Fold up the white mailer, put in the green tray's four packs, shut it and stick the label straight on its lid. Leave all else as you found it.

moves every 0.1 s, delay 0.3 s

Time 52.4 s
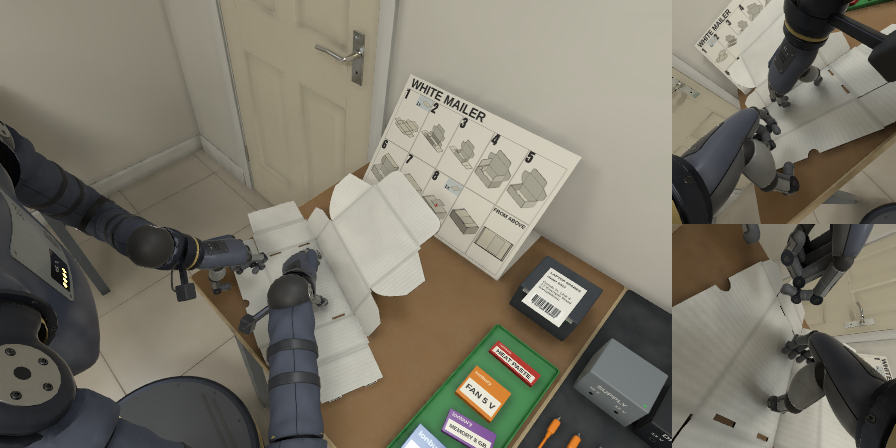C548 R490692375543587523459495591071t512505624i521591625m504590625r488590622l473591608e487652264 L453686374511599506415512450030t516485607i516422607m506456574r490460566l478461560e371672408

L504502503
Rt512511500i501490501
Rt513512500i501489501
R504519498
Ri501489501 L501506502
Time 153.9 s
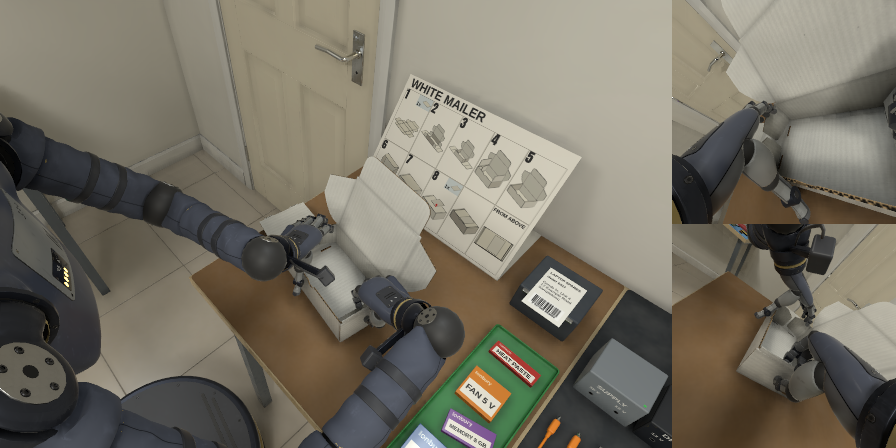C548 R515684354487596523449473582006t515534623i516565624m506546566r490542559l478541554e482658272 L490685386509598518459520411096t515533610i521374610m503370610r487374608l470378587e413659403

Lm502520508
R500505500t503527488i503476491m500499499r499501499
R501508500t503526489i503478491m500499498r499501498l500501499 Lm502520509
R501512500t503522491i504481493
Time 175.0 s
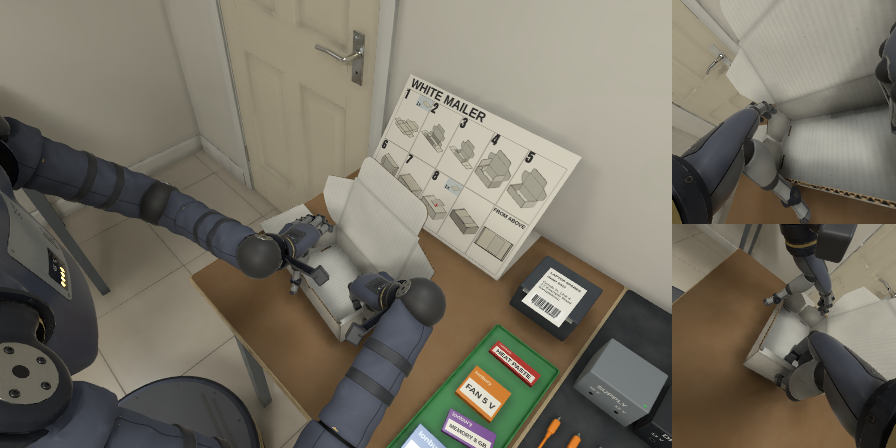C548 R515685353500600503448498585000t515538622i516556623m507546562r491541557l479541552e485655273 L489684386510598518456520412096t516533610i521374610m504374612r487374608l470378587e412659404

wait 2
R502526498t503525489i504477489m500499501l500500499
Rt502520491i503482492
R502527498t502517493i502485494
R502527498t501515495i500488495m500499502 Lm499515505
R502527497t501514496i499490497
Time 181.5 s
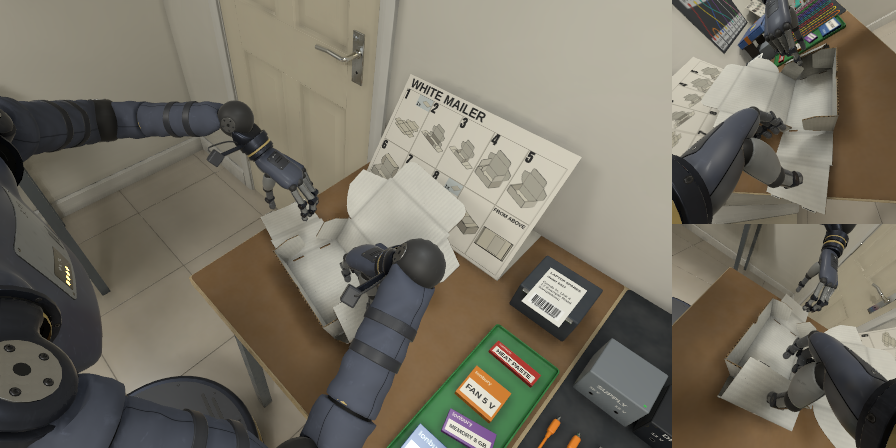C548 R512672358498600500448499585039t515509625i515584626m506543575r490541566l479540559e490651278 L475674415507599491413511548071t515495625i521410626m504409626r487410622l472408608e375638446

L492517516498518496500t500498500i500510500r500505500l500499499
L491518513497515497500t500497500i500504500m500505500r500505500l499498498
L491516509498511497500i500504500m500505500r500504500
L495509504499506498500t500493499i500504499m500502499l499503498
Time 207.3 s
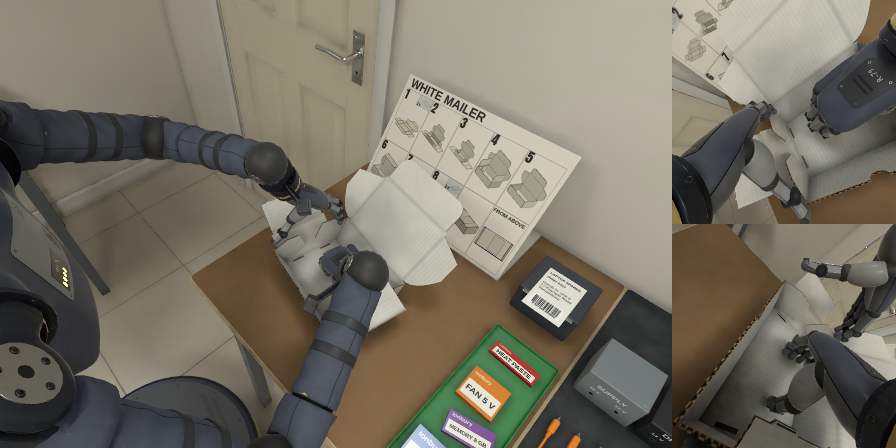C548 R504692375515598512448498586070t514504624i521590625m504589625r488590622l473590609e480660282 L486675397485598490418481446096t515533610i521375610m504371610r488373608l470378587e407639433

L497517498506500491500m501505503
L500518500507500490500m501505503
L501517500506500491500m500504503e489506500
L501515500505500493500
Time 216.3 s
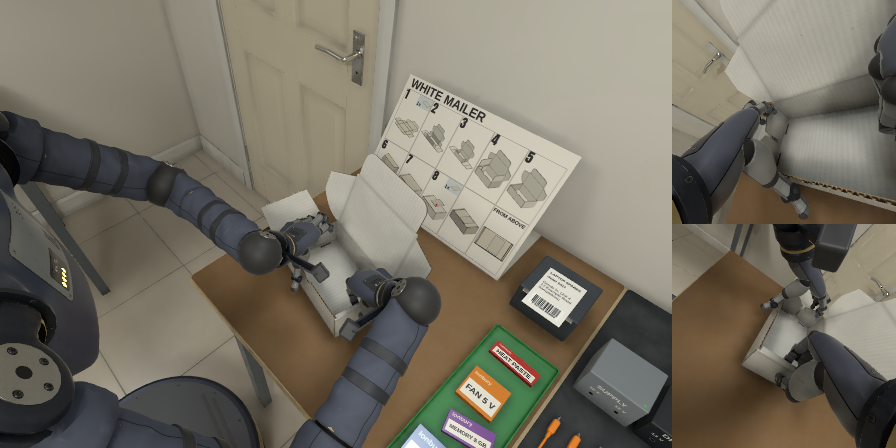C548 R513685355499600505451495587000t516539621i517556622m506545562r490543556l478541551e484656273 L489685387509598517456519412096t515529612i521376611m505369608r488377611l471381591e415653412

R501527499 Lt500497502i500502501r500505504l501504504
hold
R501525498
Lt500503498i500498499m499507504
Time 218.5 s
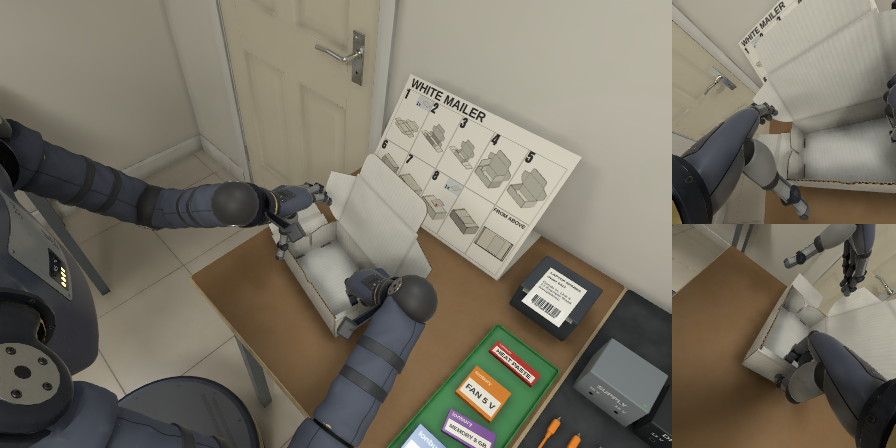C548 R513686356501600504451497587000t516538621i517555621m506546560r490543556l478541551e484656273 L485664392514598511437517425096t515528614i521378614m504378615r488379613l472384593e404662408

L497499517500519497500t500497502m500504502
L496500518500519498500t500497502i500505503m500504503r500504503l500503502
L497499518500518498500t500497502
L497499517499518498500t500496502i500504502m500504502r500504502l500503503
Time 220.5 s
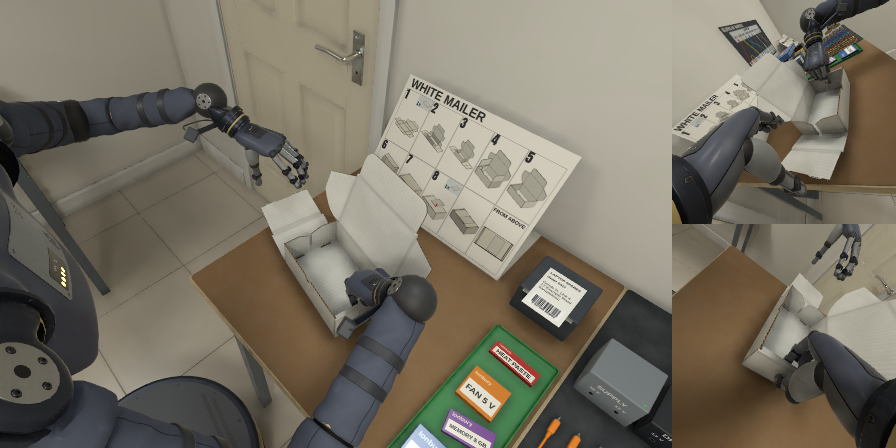C548 R513686356501600504451497587000t516538621i517555621m506546560r490543556l478541551e484656273 L468665428528594479418534546096t515512623i521395624m504395625r488394621l472398604e360639445

L494511521500519498500
L495511519500518498500
L497508516500514498500
L499506511500510499500
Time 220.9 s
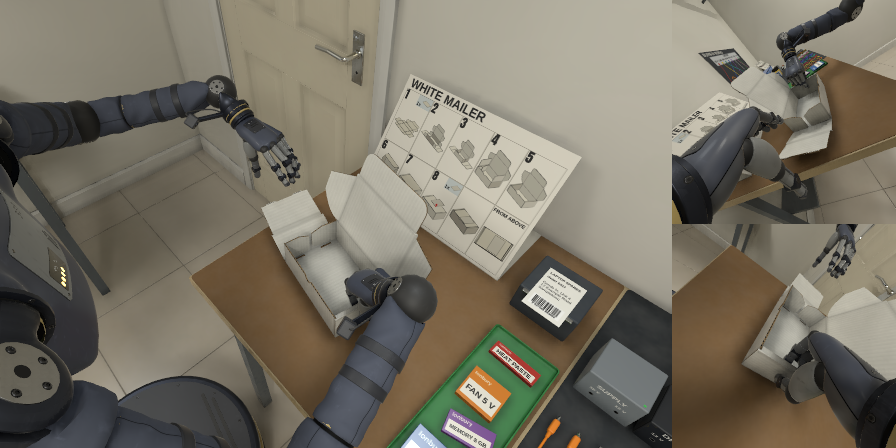C548 R513686356501600504451497587000t516538621i517555621m506546560r490543556l478541551e484656273 L463668436525592471435538566096t515512623i521394624m504394625r488393621l472399604e366639445

L501505506
hold
hold
hold
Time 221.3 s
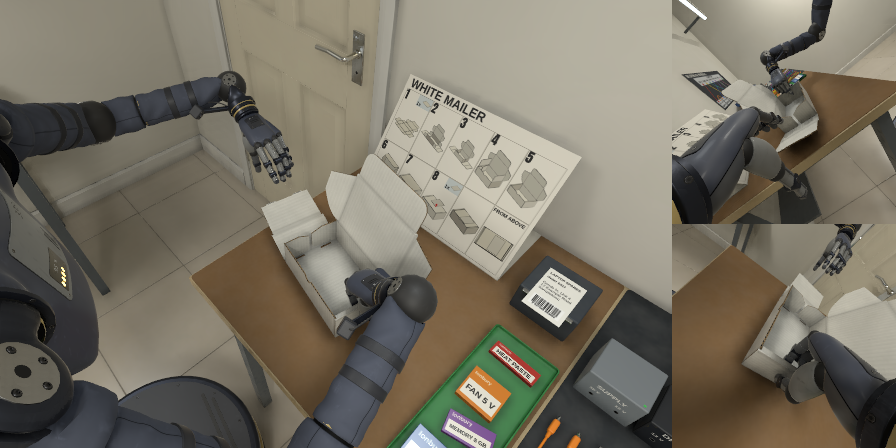C548 R513686356501600504451497587000t516538621i517555621m506546560r490543556l478541551e484656273 L461671441522591466450540577096t515512623i521394624m504394625r488393621l472399604e371639445

hold
hold
L505503502
L505503502500500501500
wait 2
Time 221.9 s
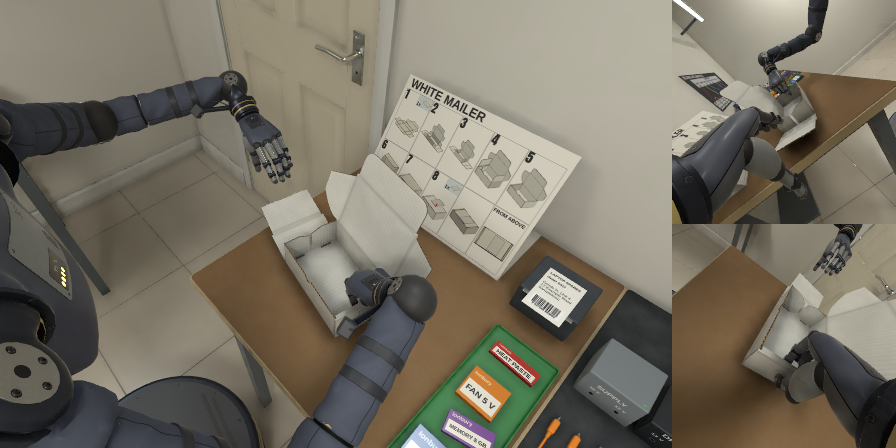C548 R513686356501600504451497587000t516538621i517555621m506546560r490543556l478541551e484656273 L461671441522592467450540577096t515512623i521394624m504394625r488393621l472399604e372639445

hold
Li499500500m500513500r500505501
Li497500500m500539491r500528499l501512504
Li495500500m501556468r501560478l504543500
Lm502546454r502558452l507560475
Li497500500m502522461r503533448l504546453
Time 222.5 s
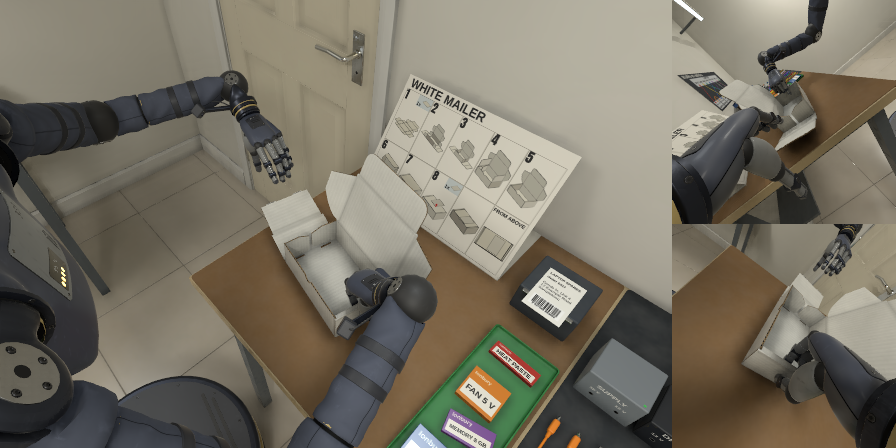C548 R513686356501600504451497587000t516538621i517555621m506546560r490543556l478541551e484656273 L461671441522592467450540577096t515512623i521394624m504397625r488394622l472399604e372639445

Lm501506480l503516458
Lm501501493r500500489l500501481
Lm500500498l500498495
L504504501t500495502i500506502r500500499l500500497
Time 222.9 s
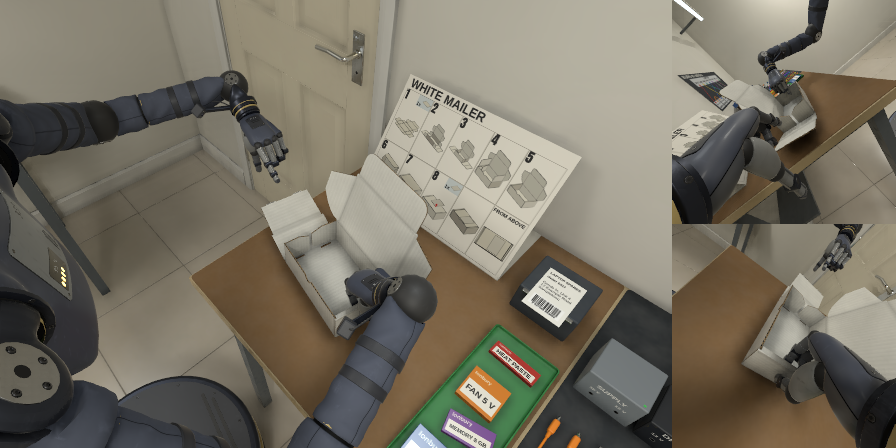C548 R513686356501600504451497587000t516538621i517555621m506546560r490543556l478541551e484656273 L461671441522592467450540577071t515512623i516395624m506456578r490460572l479463572e372639445

L504508501498500499500l501500498
L504514501495500497500t500489501i500510501l501500498
L503519502493500496500t500487500i500511500
L503522502491500495500i500510500
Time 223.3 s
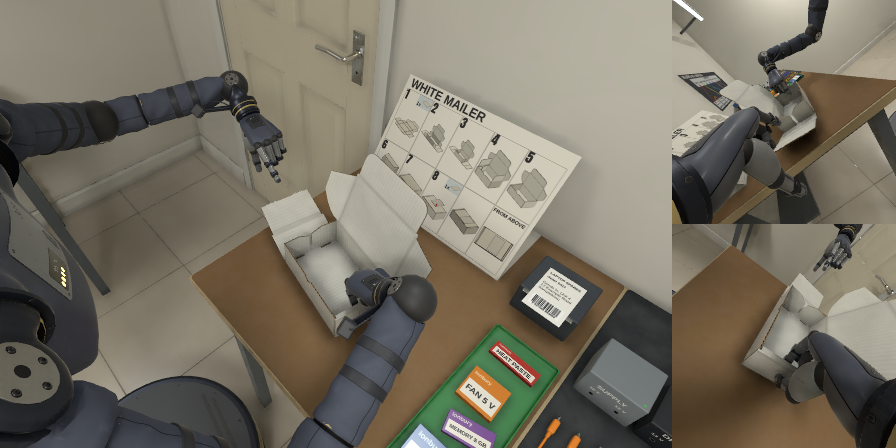C548 R513686356501600504451497587000t516538621i517555621m506546560r490543556l478541551e484656273 L461671441522592467450540577070t515511623i515396624m506456574r490460567l478461562e372639445

L504524501491501494500t500490500i500510500
L505526499490501494500t500487500i500512500
L508529495490500494500t500487500i500510500
L510528489491500495500t500489500i500511500
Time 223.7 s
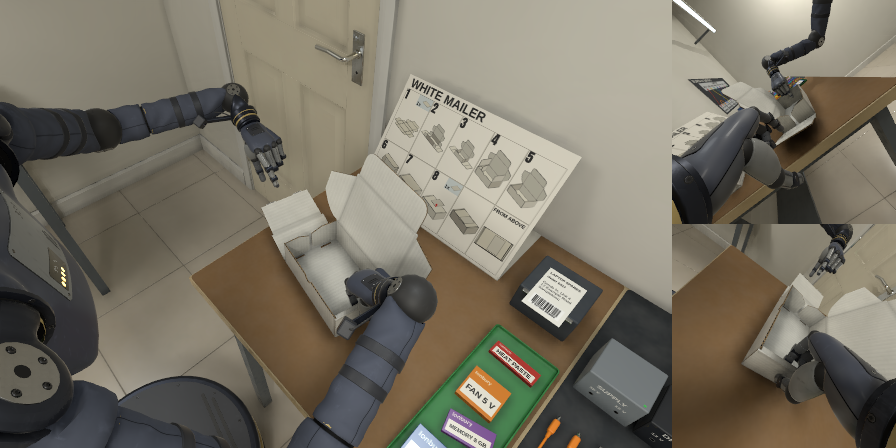C548 R513686356501600504451497587000t516538621i517555621m506546560r490543556l478541551e484656273 L461677441527587458453550573049t515497624i515409626m506456574r490460566l479461560e373643443

L513517484494500497500t500492500i500505500
L515502483499500500500t500499500i500505500
L515489483504500503500t500498500e492498503
L515482483508500506500t500497499i500506499r500500499
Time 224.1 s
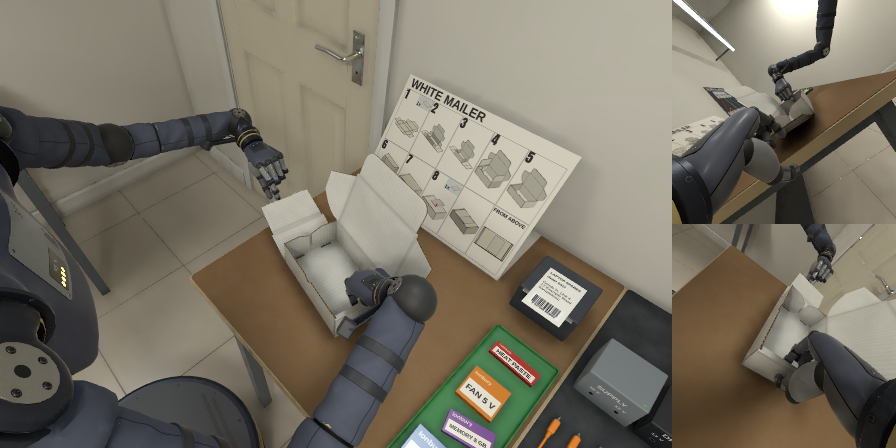C548 R513686356501600504451497587000t516538621i517555621m506546560r490543556l478541551e484656273 L464688437535576445459565564026t515482625i515424626m506456574r490460566l479461560e380650436

L515477483510500507500t501490498i501512497m500500497r500500497l500500498
L515476482510500507500t500499500i499500500m500501500r500501500l500500499
L516476480510500507500i499495501m500500501r500500501l500500501
L515481481508500505500l500500501
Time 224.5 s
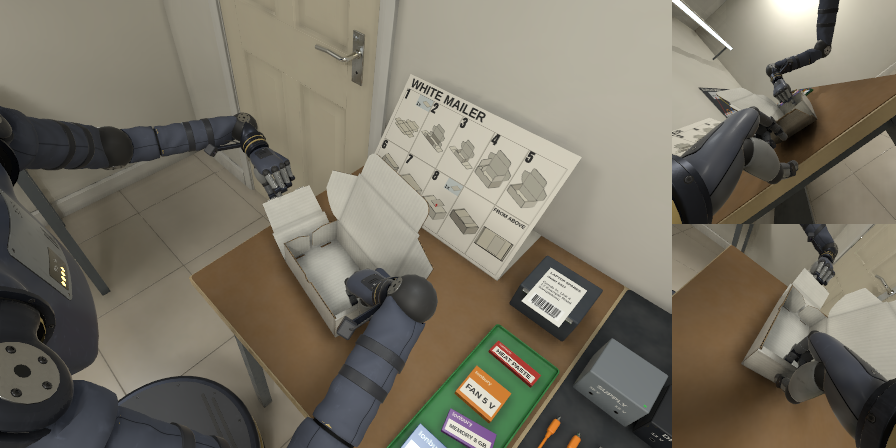C548 R513686356501600504451497587000t516538621i517555621m506546560r490543556l478541551e484656273 L468683429531581451456558569019t515478624i515430625m506456574r490460566l479461560e377648438

L510491490
Lt500501500i500499500
hold
hold
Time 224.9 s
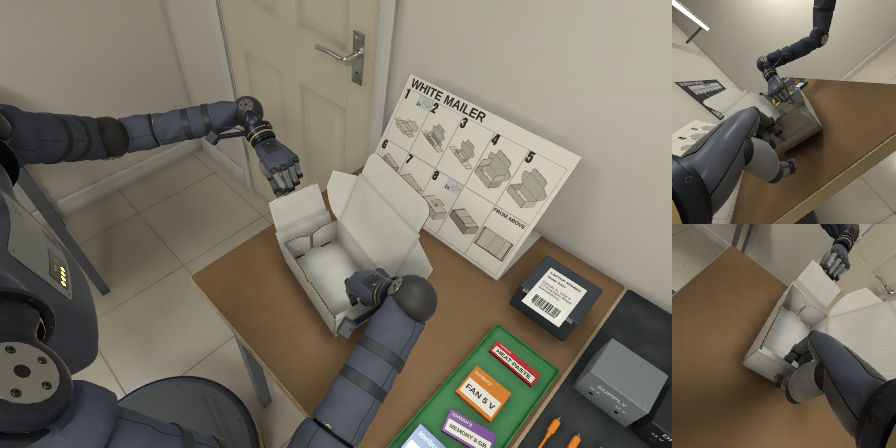C548 R513686356501600504451497587000t516538621i517555621m506546560r490543556l478541551e484656273 L472674422525589462452545575019t515477624i515429625m506457574r490460566l478461560e378645440

L511495489502499503500
L519489477503499504500
L523489470503500503500
L523495470
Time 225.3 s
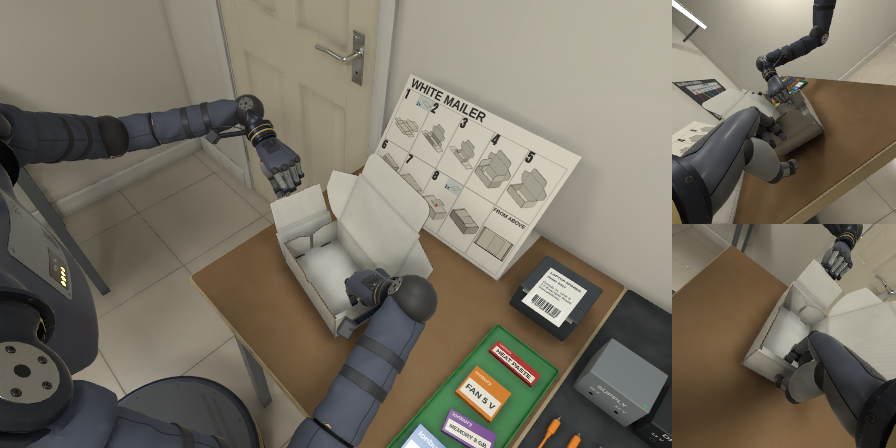C548 R513686356501600504451497587000t516538621i517555621m506546560r490543556l478541551e484656273 L473673421525589462452545575021t515478624i515428625m506456575r490460566l478461560e378645440

L522503471e516503494
L522510472e515506492
L519519476e513509489
L516526481i499498500e510511488
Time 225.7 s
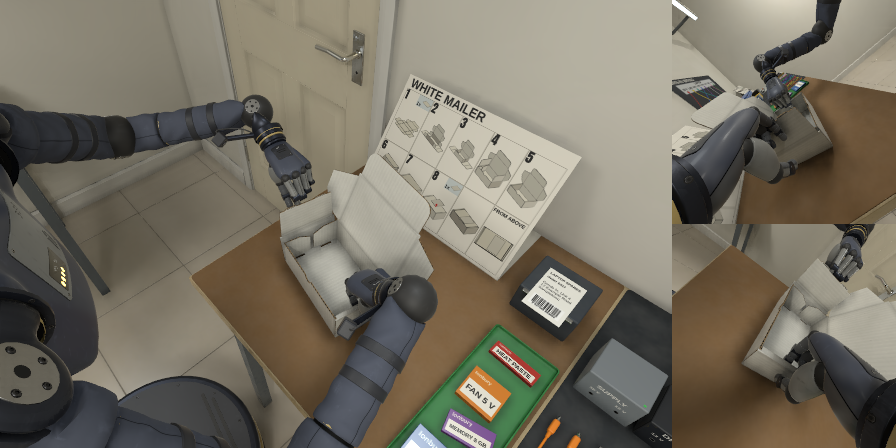C548 R513686356501600504451497587000t516538621i517555621m506546560r490543556l478541551e484656273 L481669408522592466450540577020t515478624i515429625m506456575r490460566l478461560e385645439

L511527489t501495499i500502500m500500499r500500499e506509491
L507523497501500501500t501489498i501508499m500500497r500500497l501500498e503505494
L503517503503500502500t501483496i502515496l501500497
L502514503504500503500t501490498i501509498m500500497r500500497
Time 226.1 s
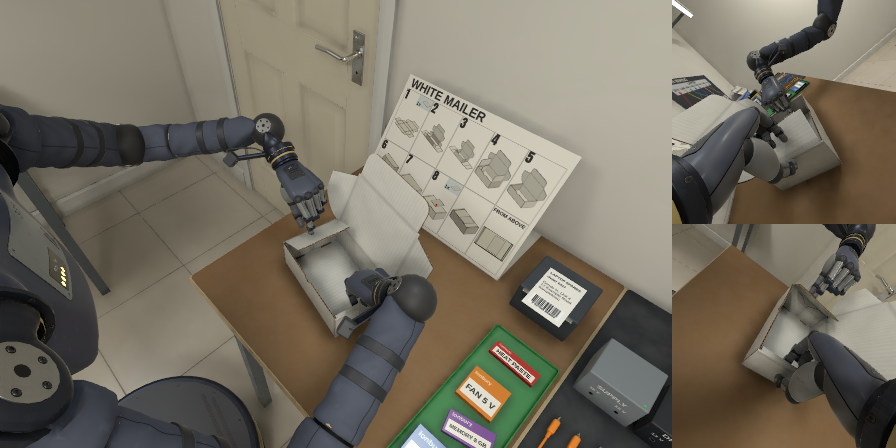C548 R513686356501600503451497587000t516537621i517555621m506546560r490543556l478541551e484656273 L486675400522591466450540577019t515478624i515432625m506456575r490460566l478461560e389648435

L503514502505500504500t500498500i500501500m500500497r500499498l500499498
L503514502506500505500i500501500m500500499
L503513502505500505500
L503511502504500504500r500500501l500500501
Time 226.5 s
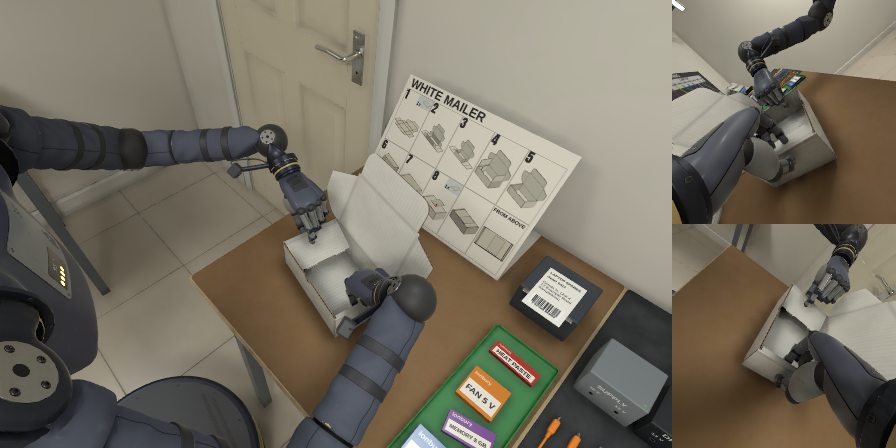C548 R513686356501600503451498587000t516537621i517555621m506546560r490543556l478541551e484656273 L486680399520593470449536578009t515470623i516436624m506456571r490460563l479461557e391648434

hold
hold
L502505503t500498500i500505499
Lt501495499i501508498r500500499l501500499
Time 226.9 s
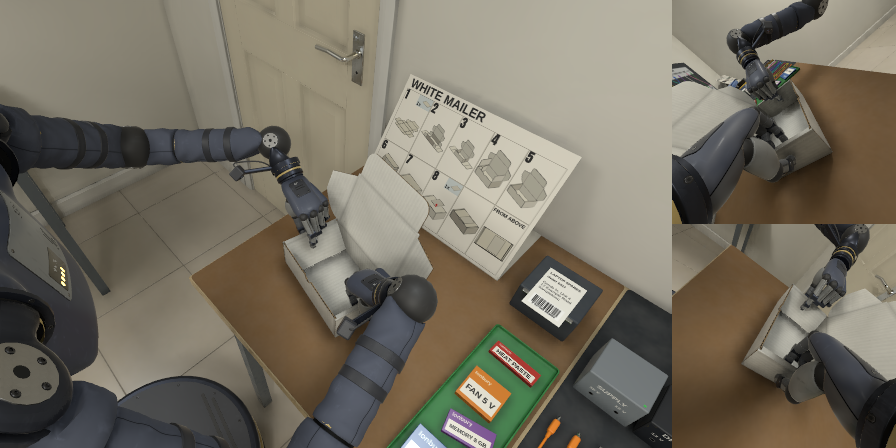C548 R513686356501600504451497587000t516538621i517555621m506546560r490543556l478541551e484656273 L486683399516596476448529580011t515472623i516434625m506456570r490459562l478460556e392647435

Lt501494499i501509498
Lt501493499i501510498m500500499
Lt501492498i501511497
Lt501491498i502512497r500500499
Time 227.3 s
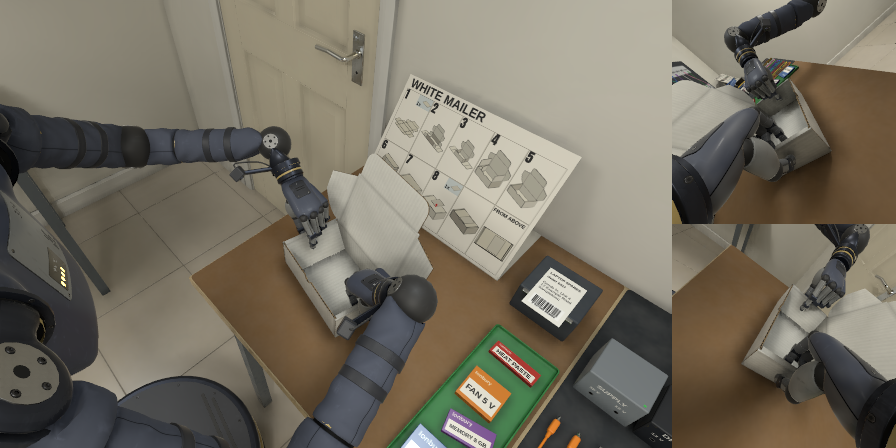C548 R513686356501600504451497587000t516538621i517555621m506546560r490543556l478541551e484656273 L486683399515596476448528581010t515471623i515434624m506456570r490459563l478460557e392647435

Lt501489497i502512496m500500499l500500499
Lt501489497i502513496
Lt501488497i502513496r500499499
Lt501487496i502514495
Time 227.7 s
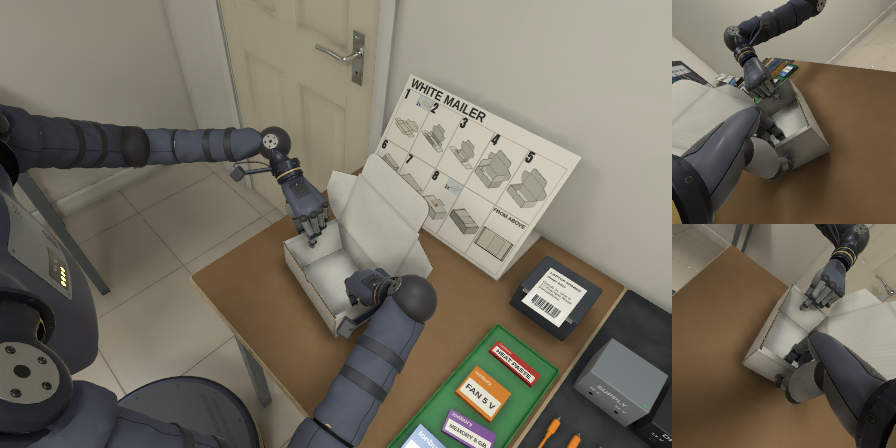C548 R513686356501600504451497587000t516537621i517555621m506546560r490543556l478541551e484656273 L486684400515596476448528581006t515468623i516438624m506457569r490459562l479460556e392647435

L503503501499500500500t501486496i502516495m500499499l500500499
L503503502497500498500t502485495i503517494r500500499
L503502504495500497500t502483495i503518494
L503502504494500497500t502482494i503520493m500500499
L503502504494500497500t502481493i503522491r500499499
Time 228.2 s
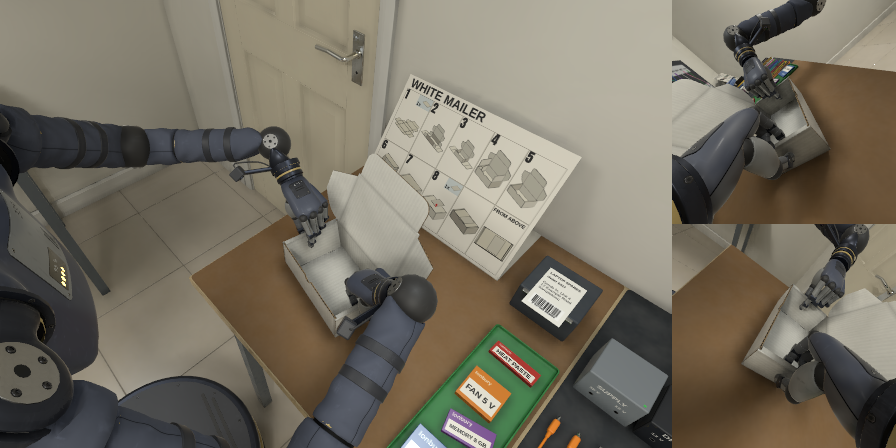C548 R513686356501600503451497587000t516537621i517555621m506546560r490543556l478541551e484656273 L486684400515596476448529580004t515467623i516439624m507456568r490459560l478460555e391648435

L503502504494500496500t502480493i505524490l500499499
L503502504494500497500t502479492i505525489m500500499
Lt502478492i505526489
L503502503t502477491i505527488r499500499
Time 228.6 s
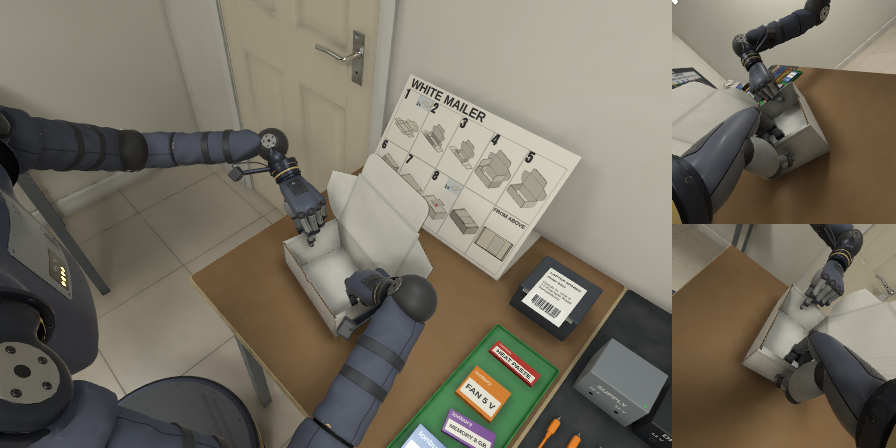C548 R513686356501600504451497587000t516538621i517555621m506546560r490543556l478541551e484656273 L486684401520593468450538578003t515465623i515439625m507456567r490458559l478460554e389650433

Li506529487
Lt503476490i506530485m500500499l501500499
hold
Lt503474489i506532484r500500499
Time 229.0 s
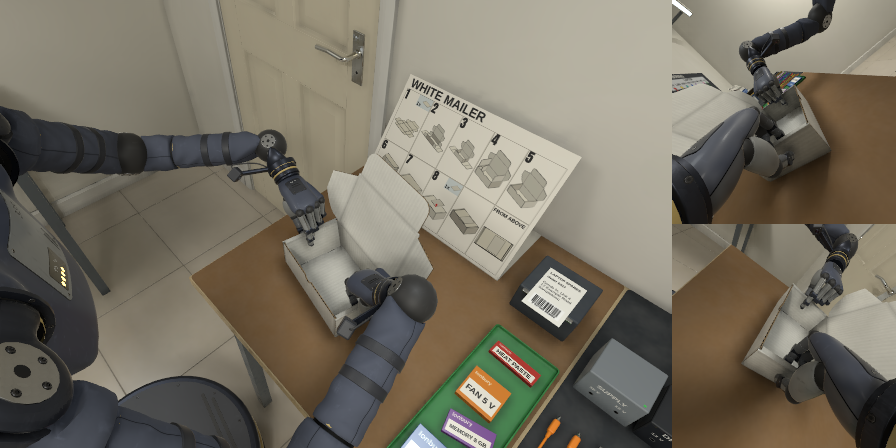C548 R513686356501600504451497587000t516538621i517555621m506546560r490543556l478541551e484656273 L486684401522591465451542576002t515464623i515438625m507456565r490458558l479459553e389650433

Lt503474488
Lt504473487i507534482m500499499r500499499l500500499
L504500500499500500500t502483493i503522491m500500499
L505497496498501499500t500497499i500504499m500501500r500500501l500500501
L506494494497502498500t500501500i500499500m500501501r500501501l500500501
L507494494495501497500t500502500i500497500
L507494495494500497500t500498499i500499500
L505495498493500496500t500496499i500500499
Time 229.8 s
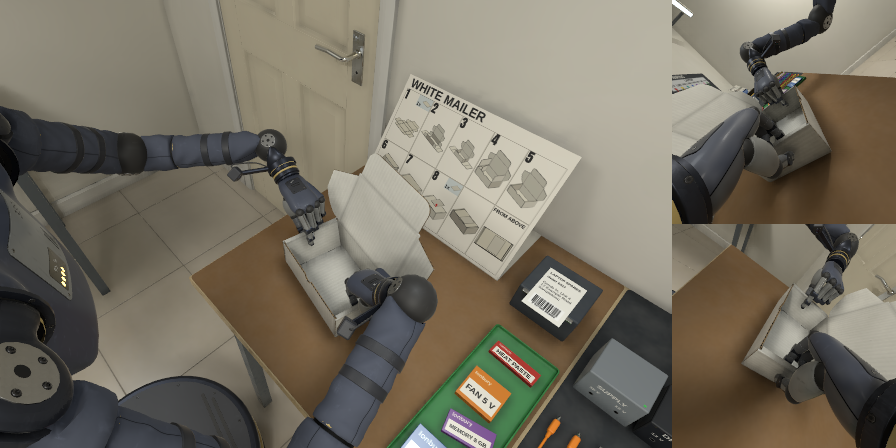C548 R513686356501600503451497587000t516537621i517555621m506546560r490543556l478541551e484656273 L486683401523591464451543576003t515466623i515439625m507456564r490457557l478459552e389651433

L504495499492501495500t500502499i500493499m500500502r500500502l501500501
L503497500492500496500t500508499i500486499m500499504l501501504
L503499501494500497500t500509499i500486499m500500506
Lt501508500i500491500m500500506r500500502l500500503
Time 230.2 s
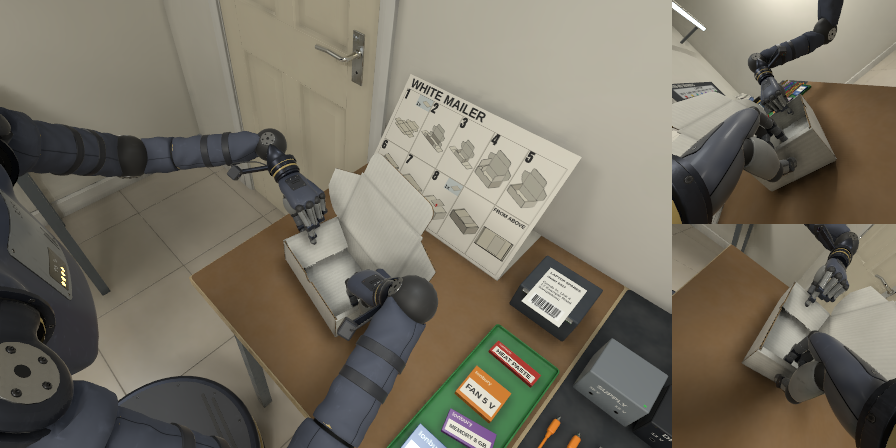C548 R513686355501600504451497587000t516537621i517555621m506545559r490543556l478541551e484656273 L487679399528585456455552572016t515475625i515433626m507456565r490458558l478459553e389653431

Li500499501m499500505r500500502l500500502
L504502500499500500500t501500500r500501505l500501503
Lt500498500i500505500
L503503501t500498500i500505500r500501503
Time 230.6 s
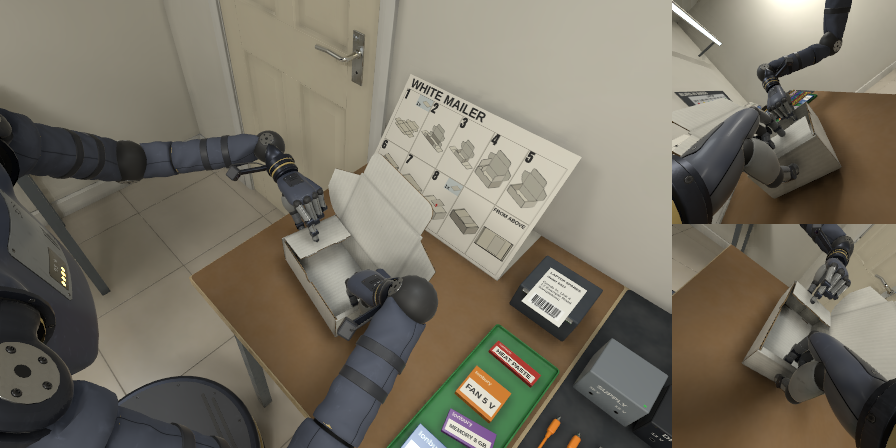C548 R513686356501600504451497587000t516537621i517555621m506546560r490543556l478541551e484656273 L487677398531581451457558569033t515486624i515419625m507456571r490458561l478460557e388654430

Li500501500
Lt501490500i501506500
L504503500502500502500m500500498r500500498l501500498
L505504499506500505500i501507499
